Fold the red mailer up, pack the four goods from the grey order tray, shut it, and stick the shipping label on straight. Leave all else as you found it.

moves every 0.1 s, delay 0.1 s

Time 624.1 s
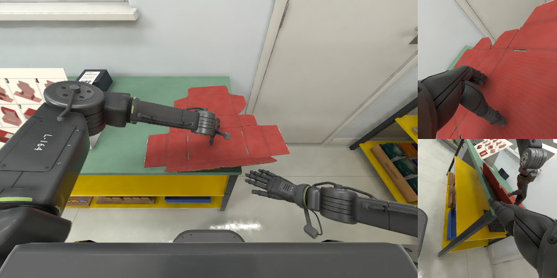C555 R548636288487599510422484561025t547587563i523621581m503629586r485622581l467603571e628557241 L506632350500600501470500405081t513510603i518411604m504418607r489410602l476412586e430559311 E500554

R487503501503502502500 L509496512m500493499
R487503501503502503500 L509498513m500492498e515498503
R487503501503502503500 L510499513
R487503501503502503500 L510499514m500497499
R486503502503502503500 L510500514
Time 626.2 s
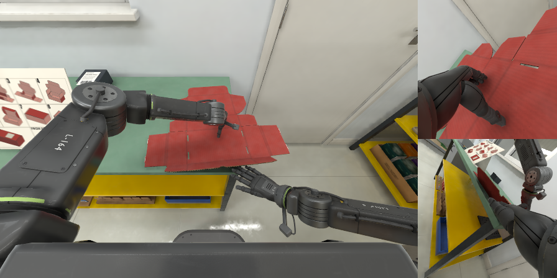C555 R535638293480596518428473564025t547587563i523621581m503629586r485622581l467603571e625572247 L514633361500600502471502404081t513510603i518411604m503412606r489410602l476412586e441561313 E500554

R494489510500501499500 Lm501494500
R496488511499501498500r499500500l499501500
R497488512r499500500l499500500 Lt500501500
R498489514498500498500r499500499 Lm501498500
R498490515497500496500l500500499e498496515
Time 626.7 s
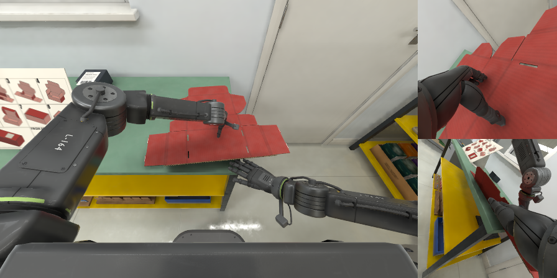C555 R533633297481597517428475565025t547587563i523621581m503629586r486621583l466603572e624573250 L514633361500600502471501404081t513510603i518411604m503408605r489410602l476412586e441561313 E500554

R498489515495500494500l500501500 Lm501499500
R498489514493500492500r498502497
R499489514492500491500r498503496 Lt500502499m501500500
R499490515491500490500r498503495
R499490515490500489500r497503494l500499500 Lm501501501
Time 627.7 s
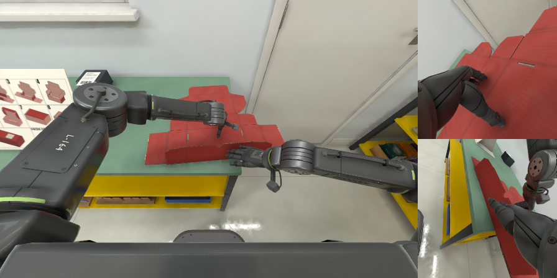C555 R533627307504600497425505566025t547587563i523621581m503629586r487619586l466604571e619572267 L514634361500600501471501404081t512511602i518411604m503405604r489410602l476412586e441561312 E500554

Rr494507488 Lt501498501m501510502
Rr494506488 Lt502497501m501511502
Rr494507487 Lt502496502m501512503
Rr495504493 Lt502495502
Rr495503496 Lt502495502m501512503
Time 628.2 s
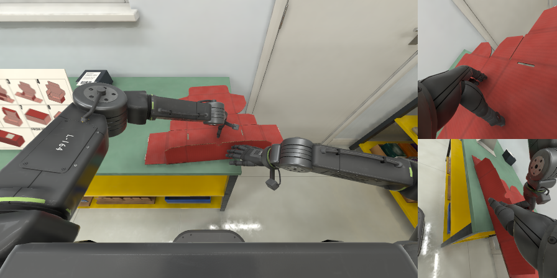C555 R533627308505600496425506566025t547587563i523621581m503629586r485625575l467603571e618572268 L514634361500600501470501404081t512510603i518411604m504407604r489410602l476412586e441561313 E500554

Rr496501499 Lt502496500m501512502
Rr496501500 Lt502497500m501513502
Rr496501500 L499506498t502498500
R500501501r496501501 Lt502498501m500513502
Rr497500501 Lt501498501
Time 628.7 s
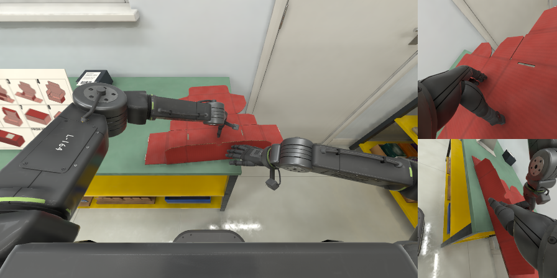C555 R533627308505600496425506566025t547587563i523621581m503629586r484625576l467603571e618572268 L514634361500600502470501405081t513508603i518411604m504409605r489410602l476412586e441561313 E500554

Lm500513502
Rr497499501
Rr497499502 Lt501498500m500513502
Rr497498502 L499506497m500514502
Rr497499502
R499499501499501499500r497499501
R498497503498502498500
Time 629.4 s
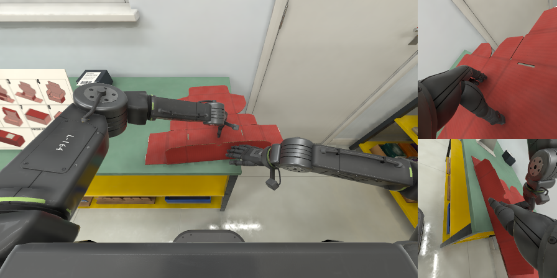C555 R533627308504600497425506566025t547587563i523621581m503629586r485624579l467603571e619573268 L514634361500600502470502405081t513508603i518411604m504409605r489410602l476412586e441562313 E500554

R497496505497502497500r497498502 Lm500515502
R497497506496502496500r497496503 Lt500498500
R497498508495501494500r497500499
R498500509494501493500r497501498
R498500508495501494500r497502496 Lm500516503
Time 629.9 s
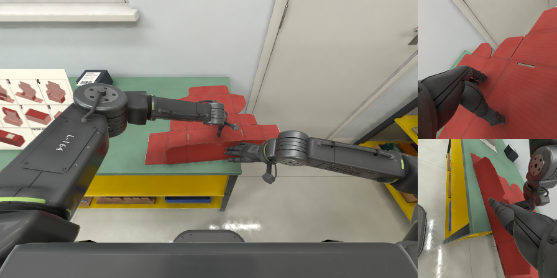C555 R532625310510599492426512567025t547587563i523621581m503629586r485620584l467603571e616573272 L514634361500600502470502405081t513508603i518411604m503409605r489410602l476412586e441562313 E500554

R499501505r497502496
Rr497502495
Rr498502495
hold
Rr498501495
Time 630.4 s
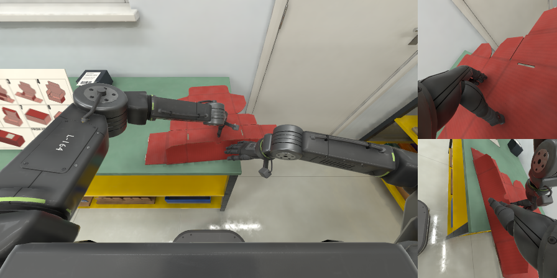C555 R532625311513598489427517566025t547587563i523621581m503629586r485621582l467603571e614573276 L514634361500600502470502405081t513507603i518411604m503410605r489410602l476412586e441562313 E500554

Rr498502496 Lm501516502
Rr497504494
Rr498502499
hold
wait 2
R499500501499500500500r498500500
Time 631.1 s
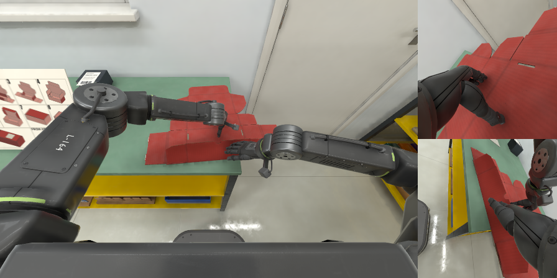C555 R532625311513598489427517567025t547587563i523621581m503629586r485622580l467603571e614573276 L514634361500600502470502405081t513508603i518411604m503410605r489410602l476412586e441562313 E500554

Lm500517501
hold
Rr499501500
hold
R499501500r499502499
Rr499500500 Lm501515502
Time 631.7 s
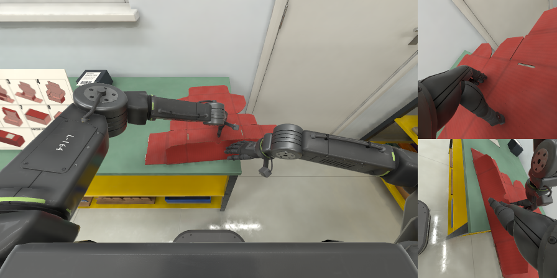C555 R532625311513598488427517566025t547587563i523621581m503629586r485622581l467603571e614573276 L514634361500600502470502405081t513508603i518411604m503412605r489410602l476412586e441562313 E500554

Lm501514502
Rr499501499
Rr499500500
Lm501513502
Rr499501498
Rr499500499
Rr499500500
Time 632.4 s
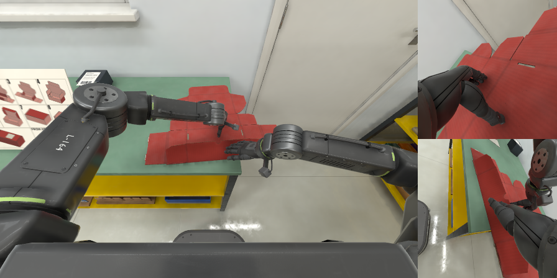C555 R532625311513598489427517566025t547587563i523621581m503629586r485622581l467603571e614573276 L514634361500600502470502405081t513507603i518411604m504412605r489410602l476412586e441562313 E500554

Lm500512502
hold
R499501502498500498500 Lm500512503
R499501505496500496500
R498501507496500495500
R498503508496500496500r500499501 L498507498t500502501m501511502
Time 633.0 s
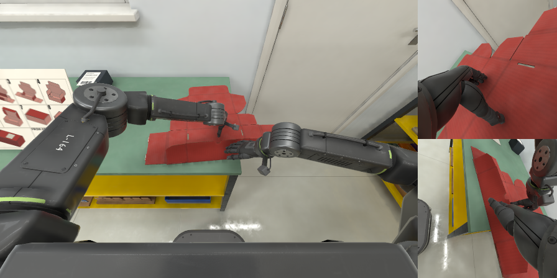C555 R532625312515598487428520566025t547587563i523621581m503629586r485622581l467603571e613573277 L514634361500600503470503405081t513507603i518411604m503411606r489410602l476412586e441562313 E500554

R498503506 Lt499503501
R498503504 Lt499503500
Lt499503499
Lm501510502
R499502501 Lt500503499
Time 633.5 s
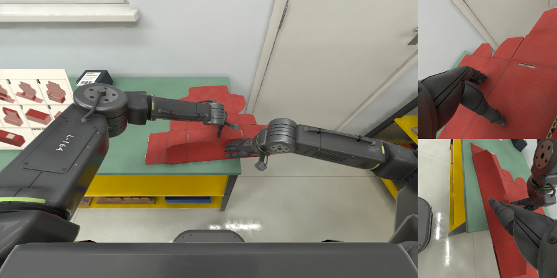C555 R532626314517597485428522566025t547587563i523621581m503629586r486621583l467603571e611574280 L514634362500600503470503405081t513509603i518411604m503412606r489410602l476412586e441562313 E500554

Lm501509501
Rr498501499
R500503498501500501500
R500503494503500504500r498502498 Lm500508502
R501504489507500508500
R501504484510500511500 Lt500500499
R502505481512500513500 Lt500499500m500507502
